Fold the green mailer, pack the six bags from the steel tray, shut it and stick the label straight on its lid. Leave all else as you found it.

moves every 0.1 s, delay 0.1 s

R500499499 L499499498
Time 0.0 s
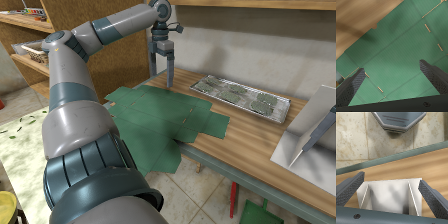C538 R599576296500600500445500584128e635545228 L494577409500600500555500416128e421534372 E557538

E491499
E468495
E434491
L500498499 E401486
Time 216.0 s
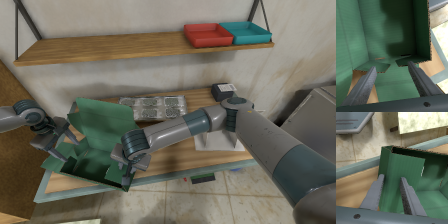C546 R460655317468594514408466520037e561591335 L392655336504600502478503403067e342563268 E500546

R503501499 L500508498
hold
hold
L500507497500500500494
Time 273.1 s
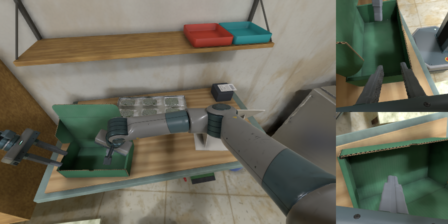C546 R436656334458589516413456522000e548594333 L388653326565576502503501400040e344591240 E500546

R525480494495517506500
R526489493494517506500
R528499493494517507500
R528504494494517507500
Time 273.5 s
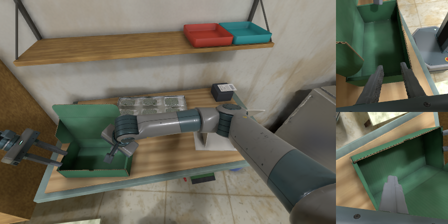C546 R445648332456587520424452544000e559598333 L388653326565576502503501400040e344591240 E500546

R525506495495514506500
R520505496496511505500
R513503497497507503500
R506502498
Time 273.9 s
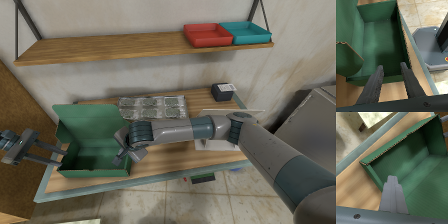C546 R452649331453585522436450558000e567604330 L388653326565576502503501400040e344591240 E500546

hold
hold
hold
hold
hold
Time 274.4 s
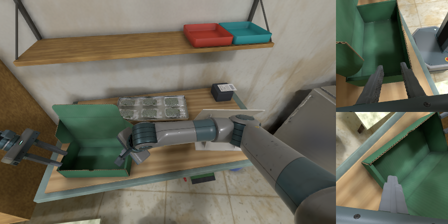C546 R453650331453585522437450559000e568604329 L388653326565576502503501400040e344592240 E500546

hold
R500499500
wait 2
R500504500
R501509500
R501512500
R501511500
R500509500
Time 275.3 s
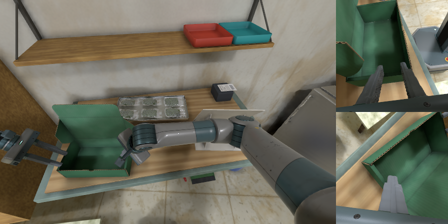C546 R453652331453585522437450559000e568606328 L388653326565576502503501400040e344592240 E500546

R500508500
R500507500
R500508500
hold
